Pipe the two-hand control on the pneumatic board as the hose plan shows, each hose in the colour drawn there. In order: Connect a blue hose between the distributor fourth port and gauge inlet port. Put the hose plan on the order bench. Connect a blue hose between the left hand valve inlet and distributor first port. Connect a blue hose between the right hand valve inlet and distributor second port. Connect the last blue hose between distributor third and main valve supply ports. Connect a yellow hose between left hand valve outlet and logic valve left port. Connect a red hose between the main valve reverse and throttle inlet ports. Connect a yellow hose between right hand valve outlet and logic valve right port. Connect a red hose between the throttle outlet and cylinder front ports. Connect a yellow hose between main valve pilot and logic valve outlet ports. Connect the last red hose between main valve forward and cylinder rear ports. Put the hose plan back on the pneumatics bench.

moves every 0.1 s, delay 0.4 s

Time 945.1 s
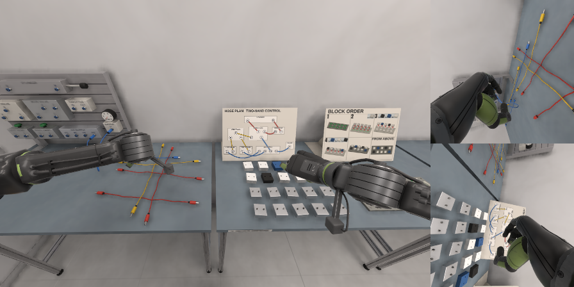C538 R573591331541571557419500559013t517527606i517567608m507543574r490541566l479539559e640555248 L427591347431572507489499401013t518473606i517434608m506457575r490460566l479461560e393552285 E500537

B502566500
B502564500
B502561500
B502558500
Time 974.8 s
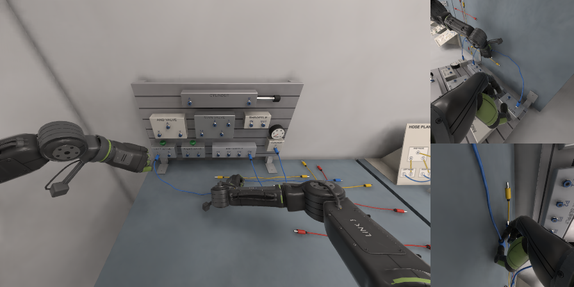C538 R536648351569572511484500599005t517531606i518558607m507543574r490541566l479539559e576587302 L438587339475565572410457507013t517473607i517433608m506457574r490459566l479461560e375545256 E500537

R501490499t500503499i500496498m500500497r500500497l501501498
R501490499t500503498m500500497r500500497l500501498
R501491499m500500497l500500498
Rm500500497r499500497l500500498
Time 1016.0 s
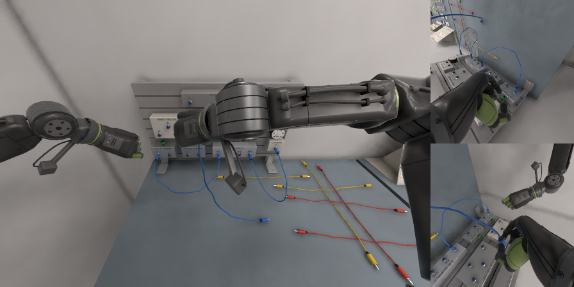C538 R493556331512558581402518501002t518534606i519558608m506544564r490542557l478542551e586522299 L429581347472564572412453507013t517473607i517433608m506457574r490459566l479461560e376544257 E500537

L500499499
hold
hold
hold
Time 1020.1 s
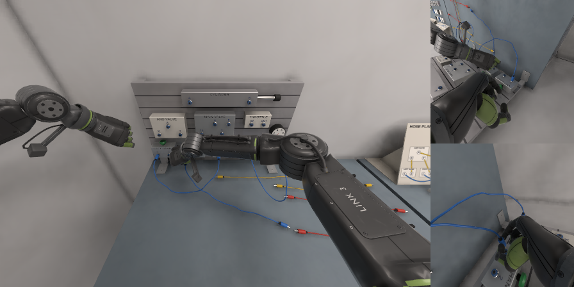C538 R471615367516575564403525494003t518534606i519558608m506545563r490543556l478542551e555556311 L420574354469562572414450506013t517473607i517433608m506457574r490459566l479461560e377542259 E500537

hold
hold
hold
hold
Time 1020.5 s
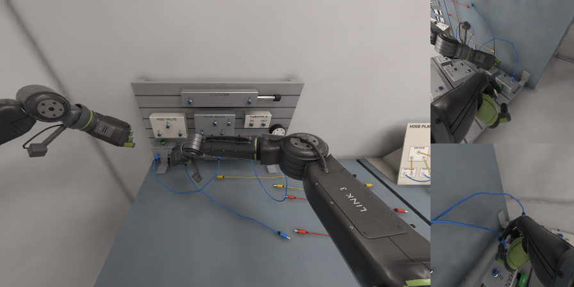C538 R471615367516575564403525494003t518534606i519558608m506545563r490543556l478542551e555556311 L420574354469562572414450506013t517473607i517433608m506457574r490459566l479461560e377542259 E500537

hold
hold
hold
hold
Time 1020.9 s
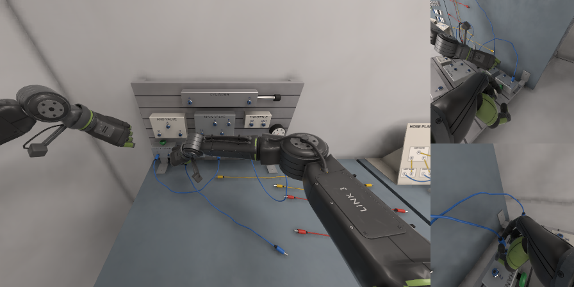C538 R471615367516575564403525494003t518534606i519558608m506545563r490543556l478542551e555556311 L420574354469562572414450506013t517473607i517433608m506457574r490459566l479461560e377542259 E500537

hold
hold
hold
hold
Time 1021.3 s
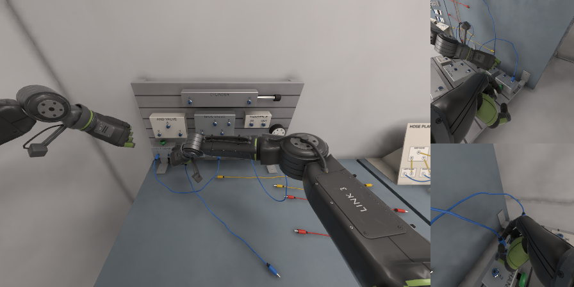C538 R471615367516575564403525494003t518534606i519558608m506545563r490543556l478542551e555556311 L420574354469562572414450506013t517473607i517433608m506457574r490459566l479461560e377542259 E500537

hold
hold
hold
hold
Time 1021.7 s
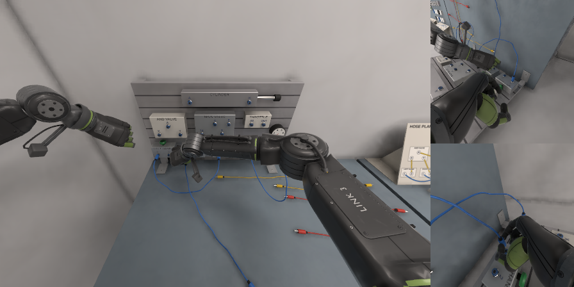C538 R471615367516575564403525494003t518534606i519558608m506545563r490543556l478542551e555556311 L420574354469562572414450506013t517473607i517433608m506457574r490459566l479461560e377542259 E500537

R501499499499500500500
R501499500
R501498501498501500500
R501498503498501500500
R501498504498501500500
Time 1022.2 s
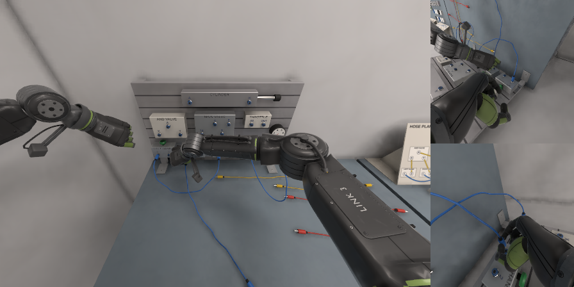C538 R471615367516575564403525494003t518534606i519558608m506545563r490543556l478542551e555556311 L420574354469562572414450506013t517473607i517433608m506457574r490459566l479461560e377542259 E500537

R501499505497502500500
R501499504497502500500
R501498503e495507499
R501498501499501500500
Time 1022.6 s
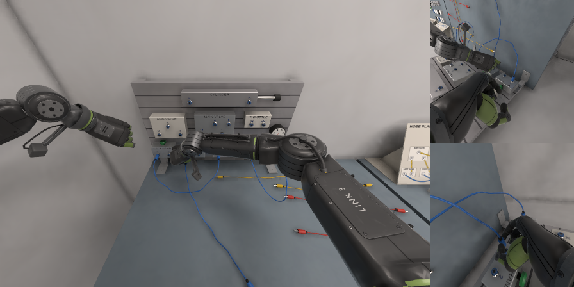C538 R471615368516577562403525494003t518534606i519558608m506545563r490543556l478542551e554556311 L420574354469562572414450506013t517473607i517433608m506457574r490459566l479461560e377542259 E500537

R502498501e497508499
R501499501
R501498501e498508499
R501499501
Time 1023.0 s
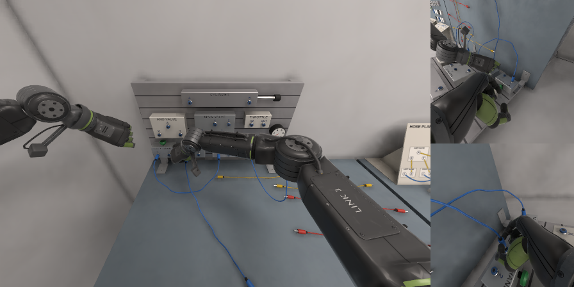C538 R471615370518579559403525495003t518534606i519558608m506545563r490543556l478542551e552558310 L420574354469562572414450506013t517473607i517433608m506457574r490459566l479461560e377542259 E500537

R501500501
R501498502
R501498501
R501498501
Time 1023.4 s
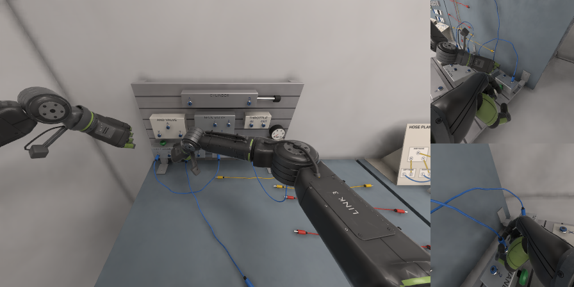C538 R471616371519579558403526496003t518534606i519558608m506545563r490543556l478542551e551561310 L420575354469562572414450506013t517473607i517433608m506457574r490459566l479461560e377542259 E500537

R501498502
R501499502t500504498
Rt500505498i501495497
R501499499t500506497i501494496
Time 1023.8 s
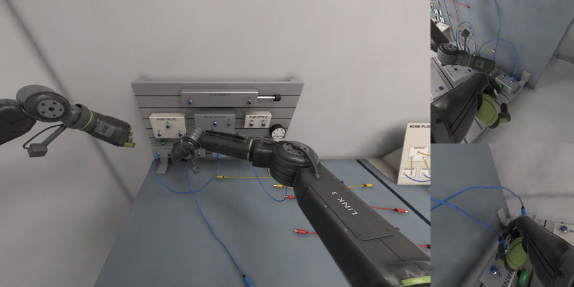C538 R471615372518579558403526496003t518534606i519558608m506545563r490543556l478542551e550561310 L420574354469562572414450506013t517473607i517433608m506457574r490459566l479461560e377542259 E500537

Ri501493496
hold
hold
hold
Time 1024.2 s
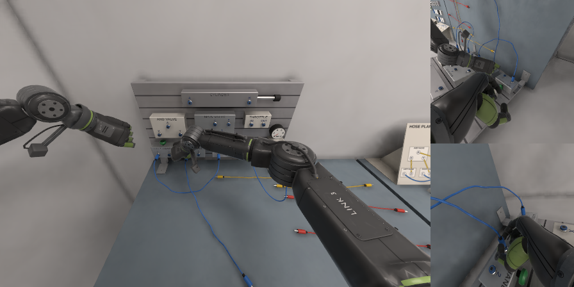C538 R471615373518579558403526496003t518534606i519558608m506545563r490543556l478542551e550561310 L420574354469562572414450506013t517473607i517433608m506457574r490459566l479461560e377542260 E500537

hold
R502499499i501494497
R502499500t500507496i501493496
R502499501t500508496i501492496
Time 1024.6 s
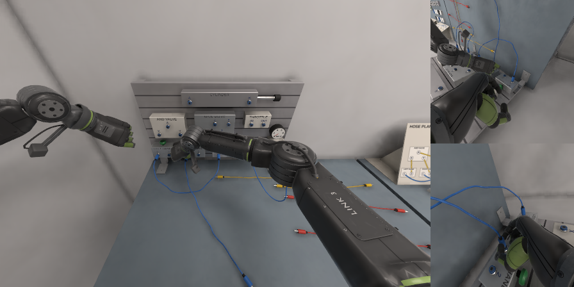C538 R471615372519579558403526496003t518534606i519558608m506545563r490543556l478542551e550561310 L420574354469562572414450506013t517473607i517433608m506457574r490459566l479461560e377542260 E500537

R502499502t500509496i502491495
R502499503t500510495i502489494
R502499503t500512494i502488493
R501499503t501514493i503486492
R502498503t501516491i503485491
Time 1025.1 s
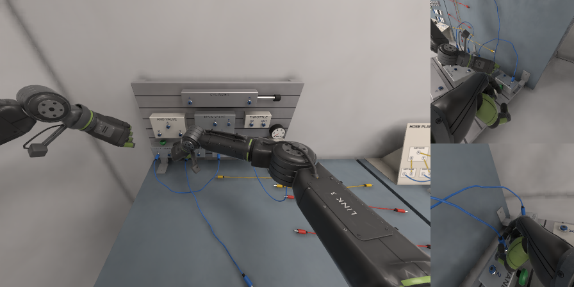C538 R471615373518579558403526496003t519534606i518558608m506545563r490543556l478542551e550561310 L420574354469562572414450506013t517473607i517433608m506457574r490459566l479461560e377542260 E500537

R502498504t501518490i504483490
R502498505
R502498505
R503498506
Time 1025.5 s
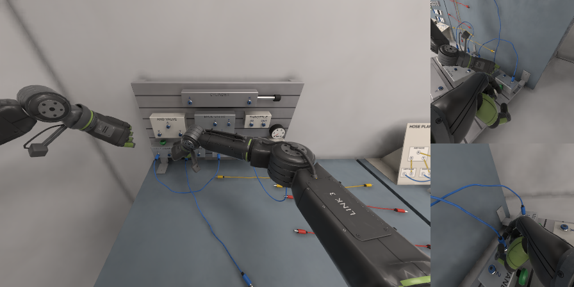C538 R471615374518579558403526496003t519534606i518558607m506545563r490543556l478542551e549561310 L420574354469562572414450506013t517473607i517433608m506457574r490459566l479461560e377542260 E500537

R503498507
R503498507
R503499507
R503499507
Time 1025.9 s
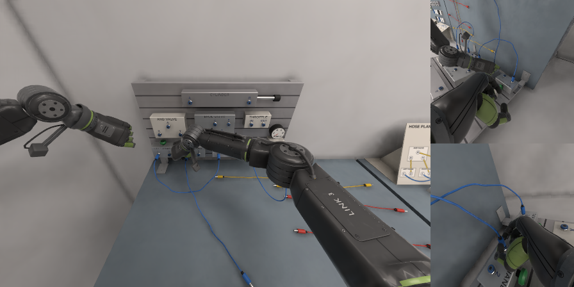C538 R470615374518579558403526495002t520534606i518557607m506545563r490543556l478542551e548562311 L420574354469562572414450506013t517473607i517433608m506457574r490459566l479461560e377542260 E500537

R503499507
R503498506
R503498506
hold
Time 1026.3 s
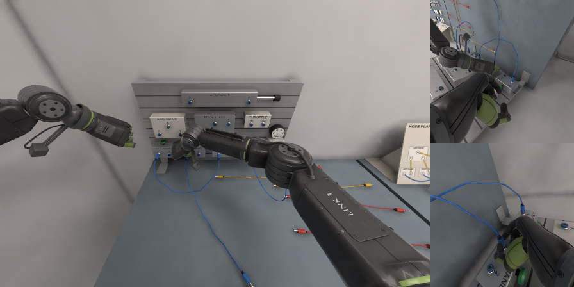C538 R470615376518579558403525495002t521534606i518557607m506545563r490543556l478542551e548562311 L420574354469562572414450506013t517473607i517433608m506457574r490459566l479461560e377542261 E500537

hold
R503499505t498518489
R503499504
R503499503
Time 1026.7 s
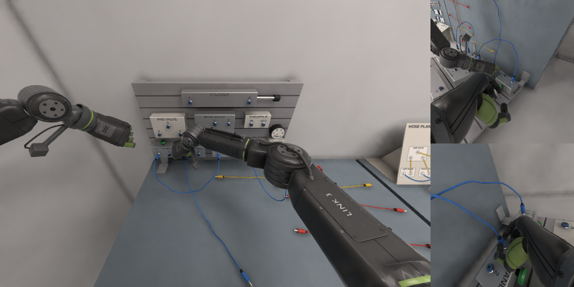C537 R470615376518580558403526495002t521534606i519557607m506545563r490543556l478542551e547562311 L420574355469562572414450506013t517473607i517433608m506457574r490459566l479461560e377542261 E500537

R503499502
R503498500
hold
R502499499
R502498498
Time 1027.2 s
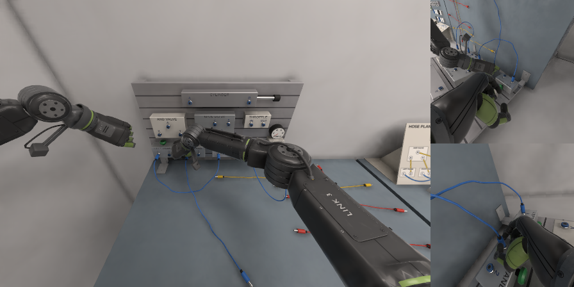C538 R470615376518579558403525495002t521534606i519557607m506545563r490543556l478542551e547562311 L420574355469562572414450506013t517473607i517433608m506457574r490459566l479461560e377542261 E500537

R502498497
R502498496t498516490i504485490
Rt497511494i502488493m500500499r500500499l500501499
Rt498508495i502491494
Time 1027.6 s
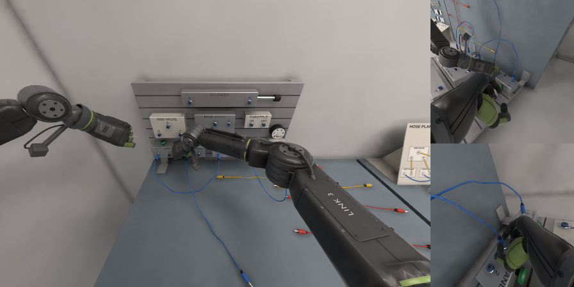C538 R471615375518579558403525496002t520534606i518557608m506545563r490543556l478542551e548562310 L420574354469562572414450506013t517473607i517433608m506457574r490459566l479461560e377542260 E500537

Rt498507496i502492495
Rt499509494i502490493
Rt500512493i503487491l500499500
R501498497t500513492i503485490
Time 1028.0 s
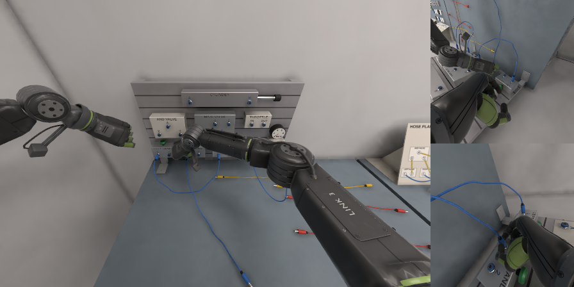C538 R471615374519579558403525496002t518534606i518558608m506545563r490543556l478542551e549562310 L420574354469562572414450506013t517473607i517433608m506457574r490459566l479461560e377542259 E500537

Rt501515491i504484489
R501498496t501517490i504482488
hold
hold
Rt501509495i502490494
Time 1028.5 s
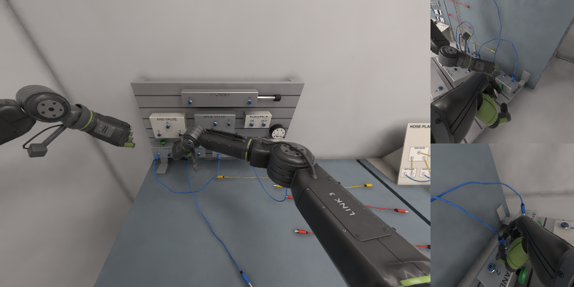C538 R471615374519579558403526496002t517534606i518558608m506545562r490543555l478542550e549562310 L420574354469562572414450506013t517473607i517433608m506457574r490459566l479461560e377542259 E500537

R500498498t500500499i500499500
Rt500498500i500502500
Rt500495502i500505500
Rt500493500i499509499m500499503r500499502l500499501
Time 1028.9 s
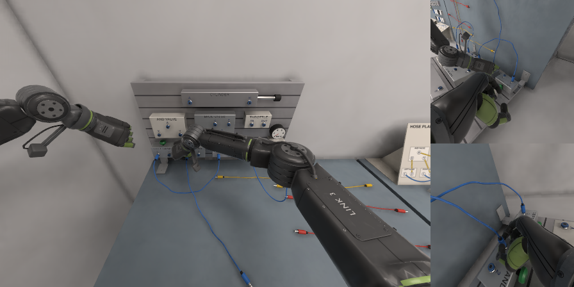C538 R471615374519579558403526496002t516534606i518558609m506545562r490543555l477542550e549561310 L420574354469562572414450506013t517473607i517433608m506457574r490459566l479461560e377542259 E500537

Rt500493500i499508499m500499506r500498506l500499503
Rt500497499i499504499r500499504l501498506
Rm500500506r500497504l501500504
Rt501501500m500500506r500499505l501500502
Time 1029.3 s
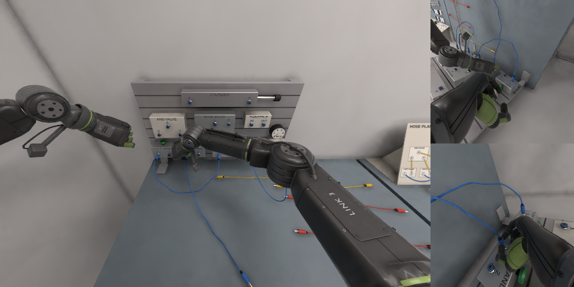C538 R471615374518579558403526496005t517532607i518560609m506545562r490543555l477542550e549562310 L420574354469562572414450506013t517473607i517433608m506457574r490459566l479461560e377542259 E500537

Rm500500505l501500502
R501497498m500500504
R500490496r500500502l500500502
R499482493l500500502
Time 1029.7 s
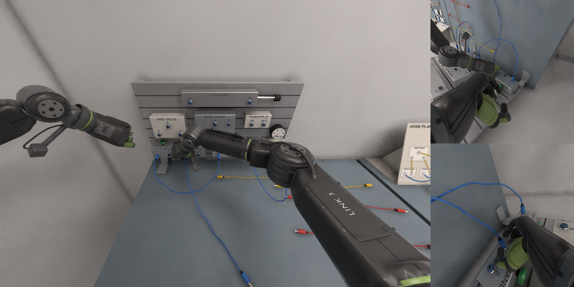C538 R471615374518579558403526496014t517526606i517567608m506544568r490541560l478540555e549562310 L420574354469562572414450506013t517473607i517433608m506457574r490459566l479461560e377542259 E500537

R504479485502502501500e511494502
R513480477504504502500
R523482469506507503500l500499501
R529484465507509503500
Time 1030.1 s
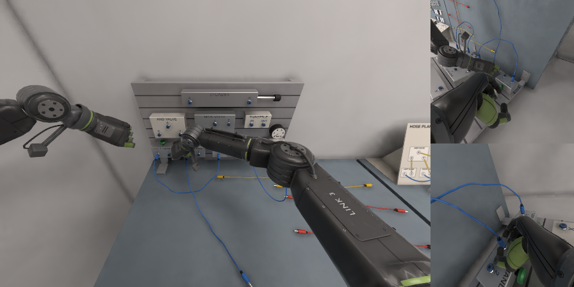C538 R471614374519579558403526496013t517527606i517567608m506544574r490540565l479540557e549561310 L420574354469562572414450506013t517473607i517433608m506457574r490459566l479461560e377542259 E500537

R531486462507509503500
R531488463507509503500
R529492468506511502500
R527498474504513502500
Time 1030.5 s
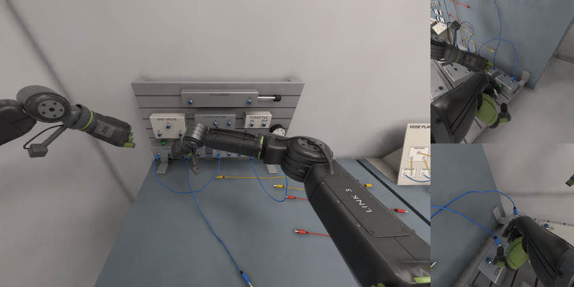C538 R475606365520576561403523503013t517527606i517567608m506544574r490540566l478540559e560557311 L420575354469562572414450506013t517473607i517433608m506457574r490459566l479461560e377542259 E500537

R525504479503515502500
R524508484502516502500
R523510485501516502500
R524510485501516502500
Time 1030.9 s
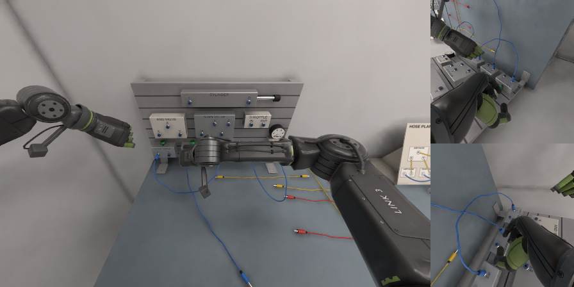C538 R488600351525571566403517518013t517527606i517567608m506544574r490540566l478539559e574556310 L420574354469562572414450506013t517473607i517433608m506457574r490459566l479461560e377542260 E500537

R524509485502515502500
R524508485502515502500
R524508485502516503500e502505499
R524509485502516503500
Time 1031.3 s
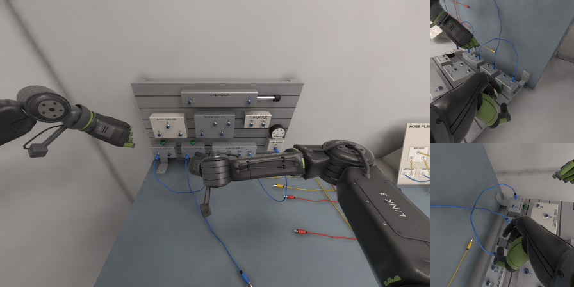C538 R498603343537570561409512540013t517527606i517567608m506544574r490540566l478539559e578559309 L420575354469562572414450506013t517473607i517433608m506457574r490459566l479461560e377542260 E500537

R524509485502516502500
R523509485502516502500
R523509485502516502500
R523509485502515502500
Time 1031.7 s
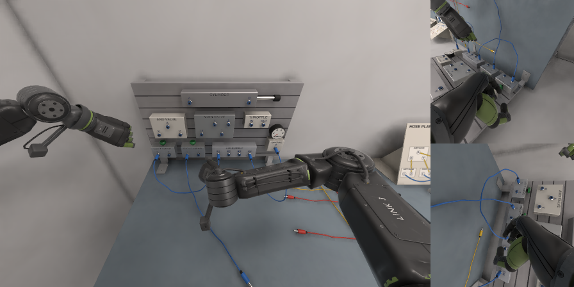C538 R509607337547570554420507560013t517527606i517567608m506544574r490540566l478539559e580563308 L420574354469562572414450506013t517473607i517433608m506457574r490459566l479461560e377542260 E500537

R521509485501515502500e499509498
R518508484501516501500e493498502
R512508482500516501500e479470510
R507507482500515500500e470455513
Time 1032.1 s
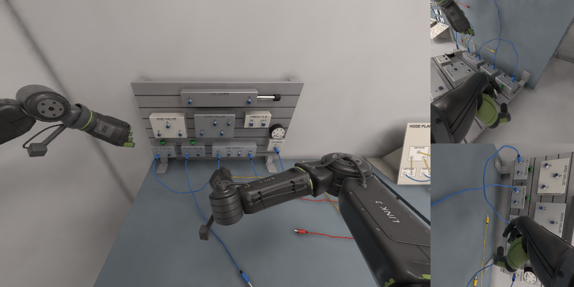C538 R519611331556571544436502577013t517527606i517567608m506544574r490540566l478539559e582568307 L420574354469562572414450506013t517473607i517433608m506457574r490459566l479461560e377542260 E500537

R505503489500510499500e478471507
hold
hold
R502499499
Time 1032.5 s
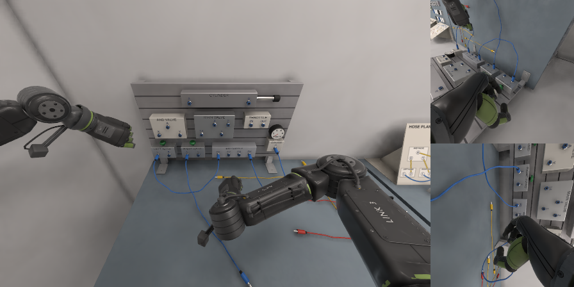C538 R526616323562572531455500589013t517527606i517567608m506544574r490540566l478539559e578566308 L420574354469562572414450506013t517473607i517433608m506457574r490459566l479461560e376542260 E500537

R502500497500501500500e496495501
R503503491500506500500e485485503 Le500500500
R504506484500512500500e473479503
R506507481500516500500e470481502
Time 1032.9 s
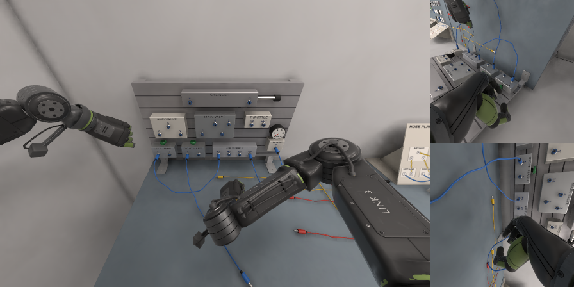C538 R528617321565571526463500593013t518527606i517567608m506544574r490540566l478539559e574558310 L420574354469562572414450506013t517473607i517433608m506457574r490459566l479461560e377542260 E500537

R507507480500516500500e474486501
R508507481500516500500e478491500
R508508480500516500500e481496500
R508508480500516500500e484500500
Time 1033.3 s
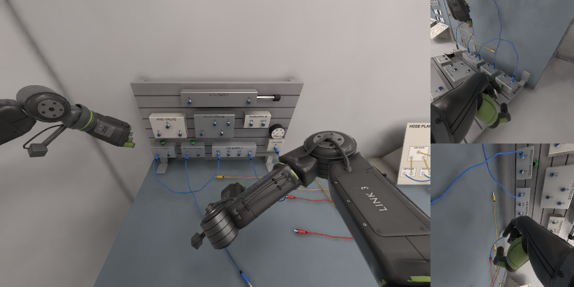C538 R529618317567571520472500596013t518527606i517567608m506544574r490540566l478539559e567553311 L420574354469562572414450506013t517473607i517433608m506457574r490459566l479461560e377542260 E500537

R507507481500516500500e487501500
R508508481500516500500e490504500
R508508480500516500500e493506500
R508507481500516500500e495507500
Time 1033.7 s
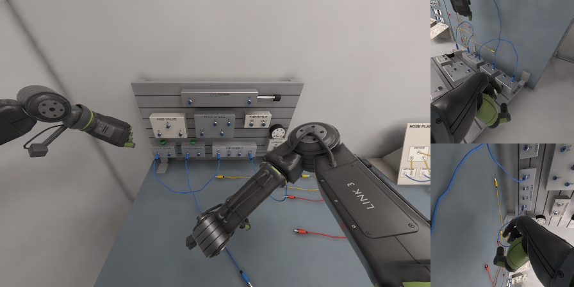C538 R532622309570571506492500600013t518527606i517567608m506544574r490540566l478539559e558549311 L420574354469562572414450506013t517473607i517433608m506457574r490459566l479461560e377542260 E500537

R507508481499516500500
R502508479499516500500e495511500
R497509478500516500500
R493509477500516500500e489514499
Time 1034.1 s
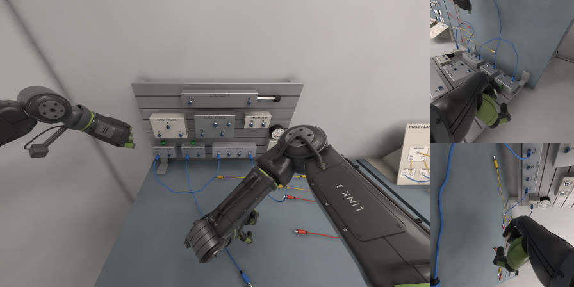C538 R535626299569571487519499598013t517527606i517567608m506544574r490540566l478539559e553551311 L420575354469562572414450506013t517473607i517433608m506457574r490459566l479461560e377542260 E500537

R493509477500516500500
R494509476500516500500
R494509476500516501500
R494510477500516501500
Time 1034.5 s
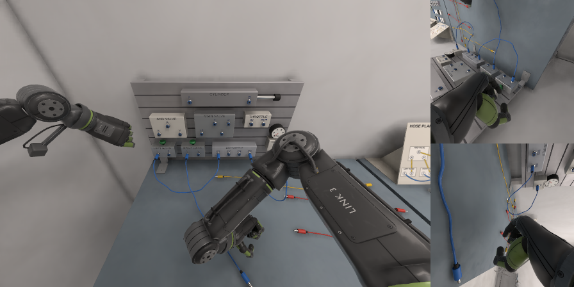C538 R536629292565571473539500592013t518527606i517567608m506544574r490540566l478539559e551555311 L420574354469562572414450506013t517473607i517433608m506457574r490459566l479461560e377542260 E500537

R495510478500515500500e501523497
R496515483500512500500
R498520489500508500500e503526495
R499520494
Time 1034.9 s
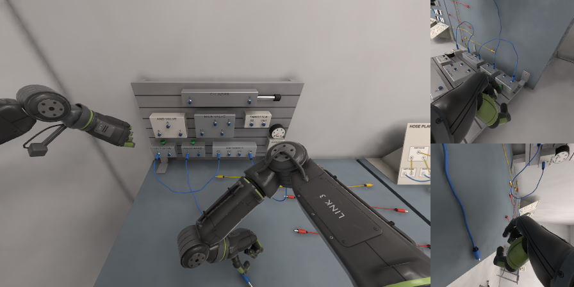C538 R532634280555572457562500578013t518527606i517567608m506544574r490540566l478539559e548562310 L420574354469562572414450506013t517473607i517433608m506457574r490459566l479461560e377542260 E500537

R500516498e502517496
R501509499
R502503499
hold
